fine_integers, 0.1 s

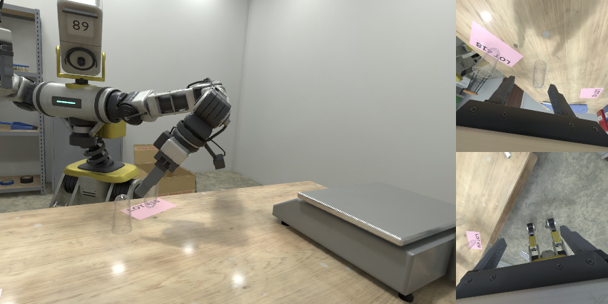R 401 45 280, 0 0 -100, 0 -100 0, 110. L 407 479 100, 10 -58 -81, 98 18 -1, 69. Camera 935 765 298, -96 -22 -19, -24 97 9
40065,4462,28006,-31406,2,-17,11000,40734,47926,10048,16681,20129,-5488,6867

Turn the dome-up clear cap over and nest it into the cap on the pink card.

40074,4461,27997,-31408,3,-3,11000,41890,48790,9843,15693,19233,-6322,6867
